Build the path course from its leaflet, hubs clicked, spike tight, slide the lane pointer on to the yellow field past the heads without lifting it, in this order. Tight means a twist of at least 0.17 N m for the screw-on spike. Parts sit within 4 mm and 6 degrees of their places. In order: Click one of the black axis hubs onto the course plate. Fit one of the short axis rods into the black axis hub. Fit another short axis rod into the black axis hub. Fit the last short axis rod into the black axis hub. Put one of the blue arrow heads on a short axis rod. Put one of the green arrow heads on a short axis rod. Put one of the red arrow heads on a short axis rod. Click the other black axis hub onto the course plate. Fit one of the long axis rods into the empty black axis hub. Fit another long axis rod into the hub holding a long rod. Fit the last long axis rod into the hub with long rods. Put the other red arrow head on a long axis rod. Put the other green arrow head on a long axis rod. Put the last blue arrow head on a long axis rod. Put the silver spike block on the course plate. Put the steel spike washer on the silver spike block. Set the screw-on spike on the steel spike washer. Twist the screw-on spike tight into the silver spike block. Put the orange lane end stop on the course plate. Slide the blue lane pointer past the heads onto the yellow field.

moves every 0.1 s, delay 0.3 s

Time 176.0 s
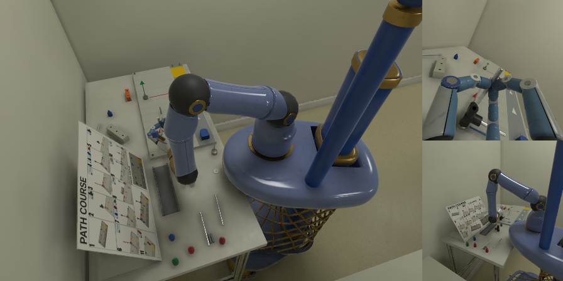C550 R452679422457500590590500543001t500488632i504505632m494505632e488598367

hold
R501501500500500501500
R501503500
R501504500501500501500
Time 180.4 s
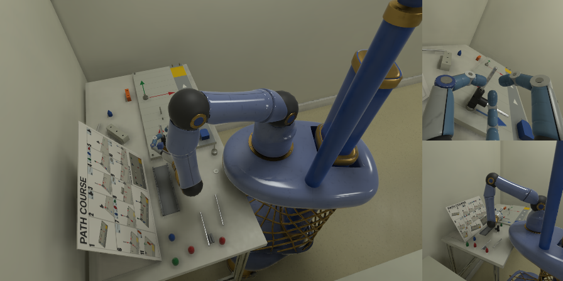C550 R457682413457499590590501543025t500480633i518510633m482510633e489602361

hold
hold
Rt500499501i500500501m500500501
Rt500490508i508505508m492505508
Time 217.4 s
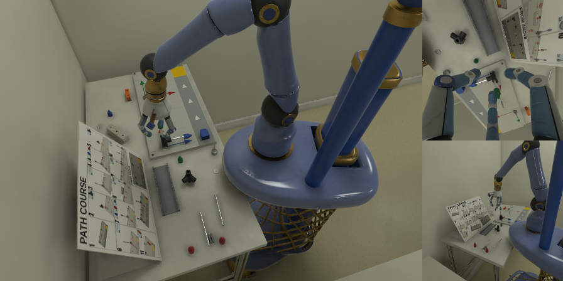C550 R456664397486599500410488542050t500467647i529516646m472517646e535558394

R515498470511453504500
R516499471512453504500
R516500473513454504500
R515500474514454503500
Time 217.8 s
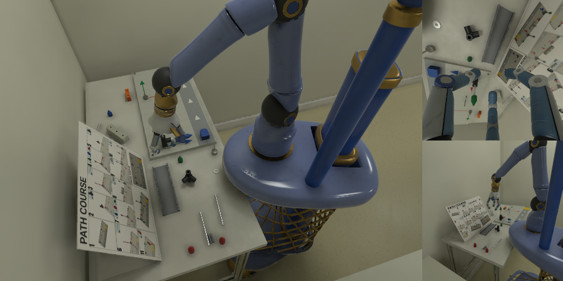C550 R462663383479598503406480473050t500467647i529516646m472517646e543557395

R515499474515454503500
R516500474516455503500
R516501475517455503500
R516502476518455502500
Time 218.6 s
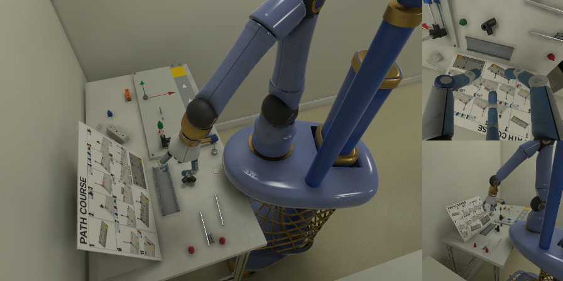C550 R474663360463592508509512401050t500467647i529516646m472517646e549556395

R518510477523457501500
R519511478523458501500
R519513478524459500500
R520515479525459500500
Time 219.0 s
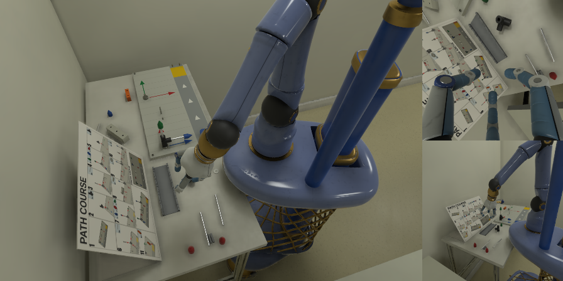C550 R481665350455589510564540434050t500467647i529516646m472517646e547556391

R520518480526459500500
R521521481527460499500e492508467
R522525482528461499500
R523528483529461499500
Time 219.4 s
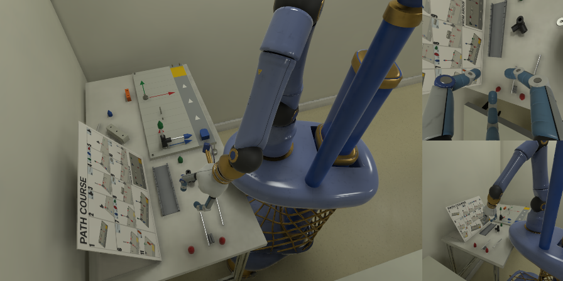C550 R489671341448584513585553499050t500467647i529516646m472517646e543558381

R524532483529462499500
R525535483530463498500
R525539483529465498500
R522540485525470498500
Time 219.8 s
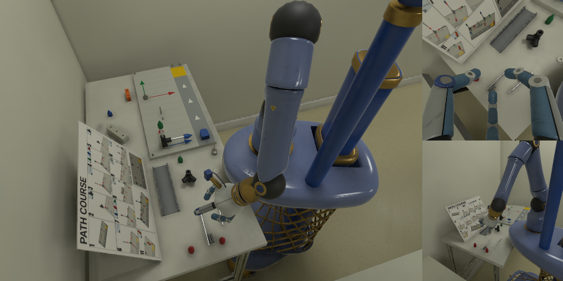C550 R498682333441579515567537565050t500467647i529516646m472517646e539565364

R513531491516481499500
R505519497507492499500
R501508501
hold
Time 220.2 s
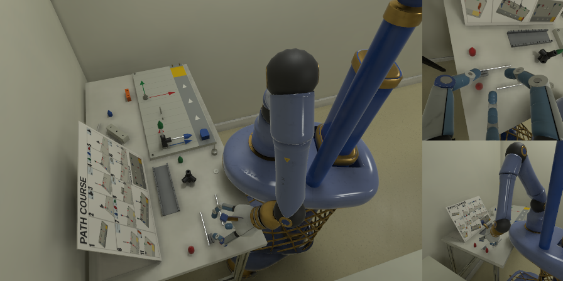C550 R508698326436575517529503596050t500467647i529516646m472517646e537578344

R500500500
hold
Rt500492500i497499501m503498501
hold
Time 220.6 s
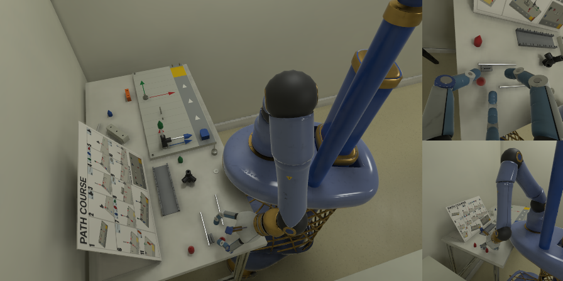C550 R508702326435574517525499597050t500467647i529516646m472517646e536579343

Ri497498501m503498501
Ri497498501m503498501
Ri497498501m503498501
Ri497498501m503498501
Ri497498501m503498501
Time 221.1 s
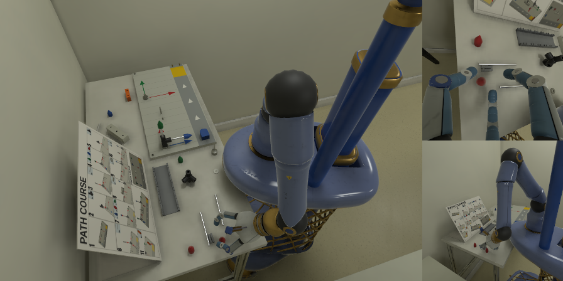C550 R508702326436574517525500597051t500459647i526515647m475515647e536579343

Ri497498501m503498501
Ri496498501m503498501
Ri496498500m504498500
Ri495498500m505497500
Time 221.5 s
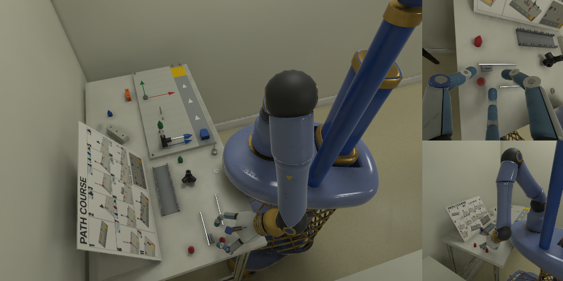C550 R508702326436574517526500597046t500459647i523513649m478513649e536579343

Ri495497499m506497499
Ri495497499m506497499
Ri494497499m506496498
R500502501500499500500i494497499m506496498
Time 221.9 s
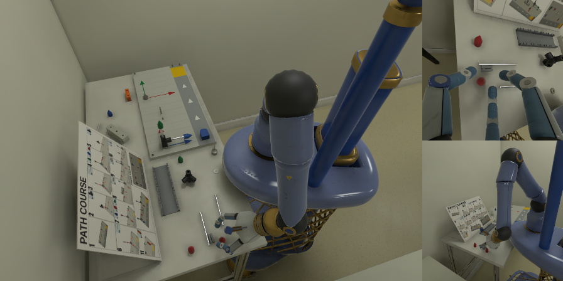C550 R508702326436574517526500597039t500459647i518511649m482510649e536579343

R501504501i494497498m506496498
R501505501i494496498m506497498
R501505501i494497498
R501505501
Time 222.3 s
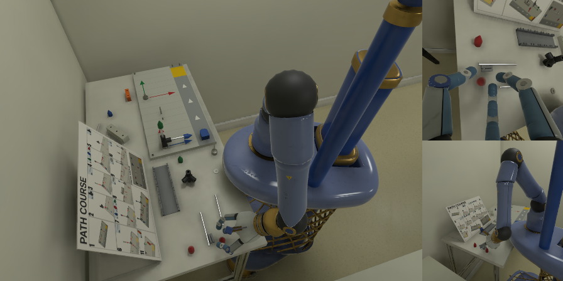C550 R508702326435574517525500597029t500459647i512507648m489506647e536580342

R502505500
R501506500i498499499
R501506501
R501505501
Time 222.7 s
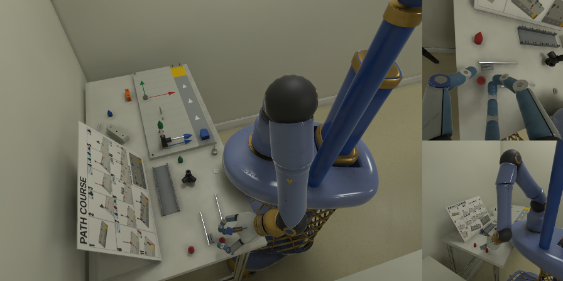C550 R509704327435574517525500597022t500459647i507504647m493504646e536581340

R501505500
R501505500499499500500
R501505500
R501505501500500500500
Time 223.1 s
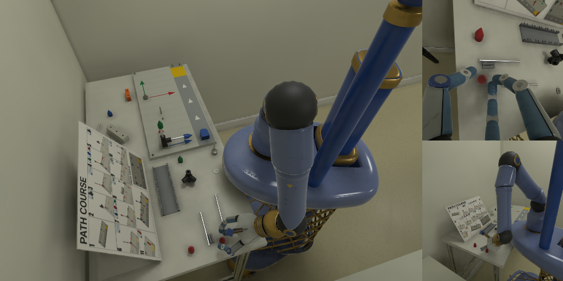C550 R509707327435574517525500597022t500459647i507504646m493504646e536583339

R500506501
R500506500
R500505500
R500505500
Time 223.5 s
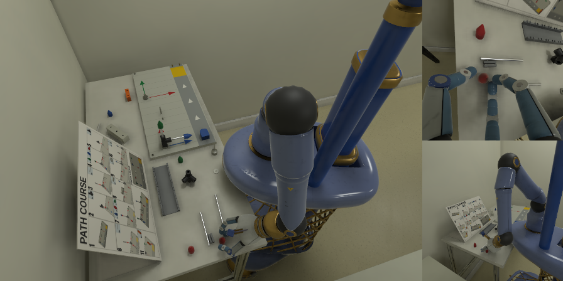C550 R510709327435574516524500597022t500459647i507504646m493504646e536585337

R500505500
hold
Rm502499499
hold
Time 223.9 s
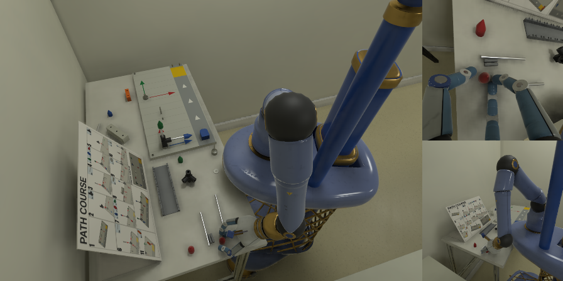C550 R510712327435574516524500597022t500459647i507504646m493504646e536587335

hold
R500499500t500505500i496498500m502499501
R501498500
R501498500t500505500
Rt500505500
Rt500505500
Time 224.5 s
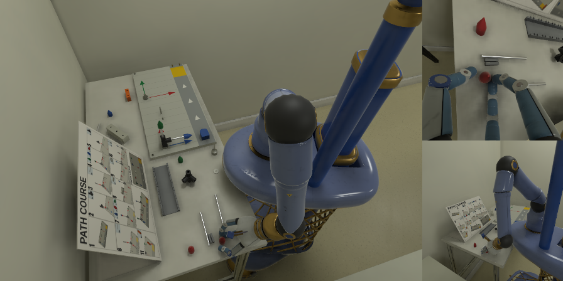C550 R510712327435574516524500597019t500462647i507503647m494503647e536587335

Rt500505500
Rt500506500
Rt500506500
Rt500503499i493497497m506498497
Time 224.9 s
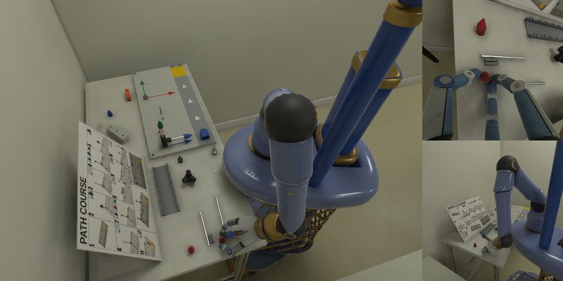C550 R510711327435574516524500597015t500468647i507503648m493502648e536587336

Rt500506497i488493492m512494493
Rt500511495i483490488m517491489
Rt500512495i483490488m516491489
Rt500510497i485492491m514493491
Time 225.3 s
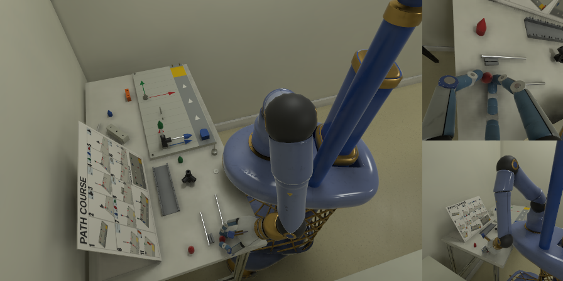C550 R510711327435574516524500597012t500471647i506503648m494503647e536587336

Rt500508498i488493493m512494493
hold
Ri488493492
hold
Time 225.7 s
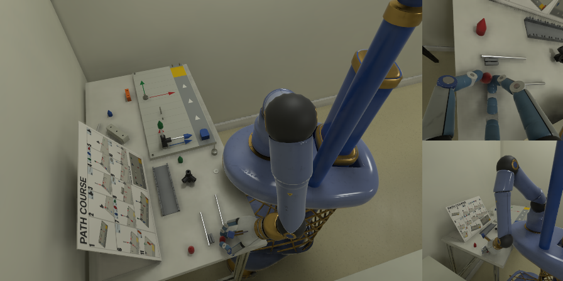C550 R510711327435574516524500597009t500471646i504502647m496501646e536587336

R500499500
R500497500
R500492500
R500481500
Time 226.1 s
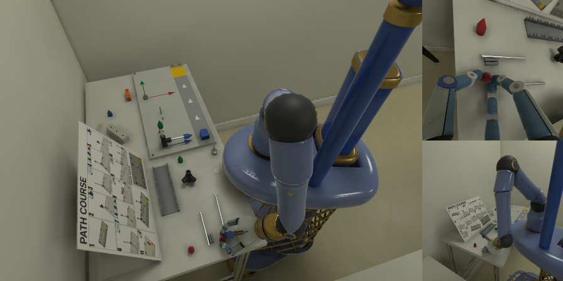C550 R510711327435574516524500597009t500471647i504502647m496501647e536587336

R500469501
R499461501
R499459500t500510497i486493491m513494492
R500466500t500511496i485492490m515493490
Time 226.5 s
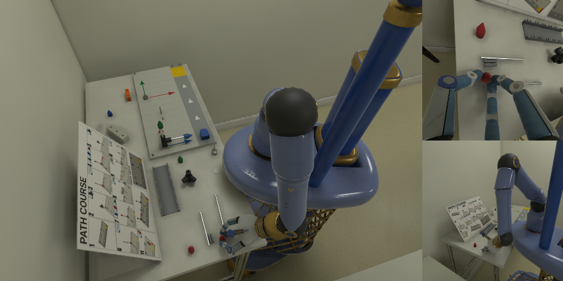C550 R510706326435575516524500597009t500471647i504502647m496501647e537580341

R500476500t500512495i483491488m516492489
R500487500
Rt500508497i488493492m512495492
R500500500m512495493
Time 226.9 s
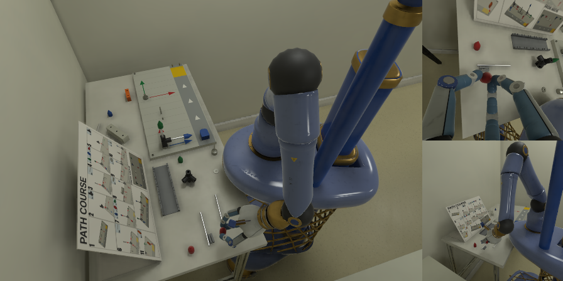C550 R510690327435575516524500597009t500471647i504502647m496501647e539571353

hold
B500499500
B501493500
B504482500
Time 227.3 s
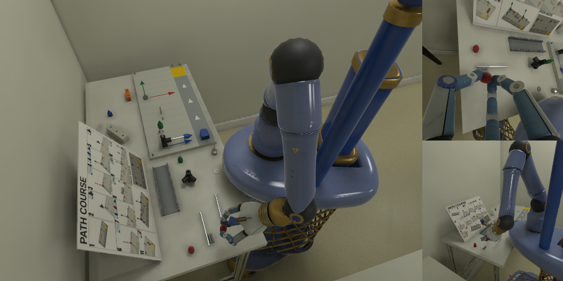C550 R510688327435574516524500597009t500471646i504502647m496501647e539570354

B506469500
B508457500
B510448500
B512441500
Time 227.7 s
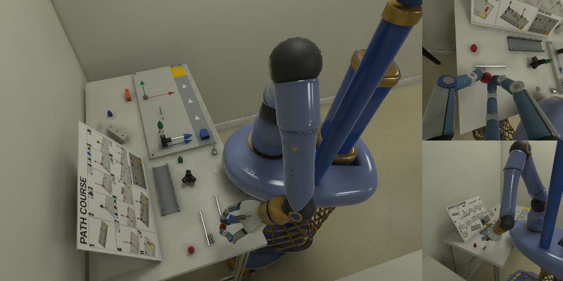C550 R509689331435574516524500597009t500471646i504502647m496501647e538570361

B512437500
B512436500
B512438500
B511444500
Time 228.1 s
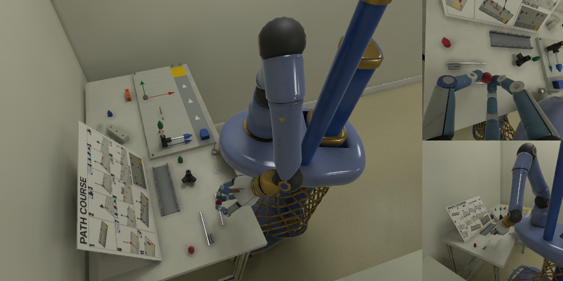C550 R507689354435574516524500597009t500471646i504502647m496501647e535570385

B509453499
B507464499
B504476500
B502488500
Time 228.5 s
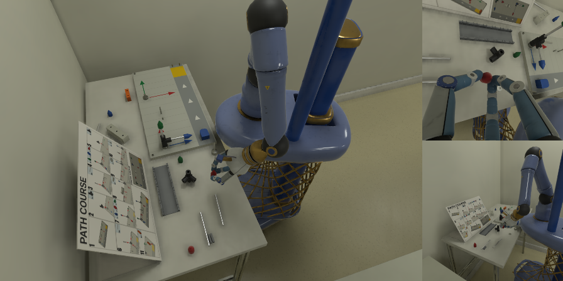C550 R504688380435574516524500597009t500471646i504502647m496501647e533570408

B504491500
B509485500
B516473500
B522462500
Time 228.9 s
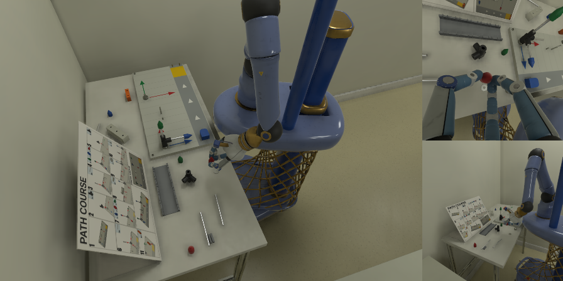C550 R503688388435574516524500597009t500471646i504502647m496501647e532570416

B527454500
B530449500
B532446500
B532444500
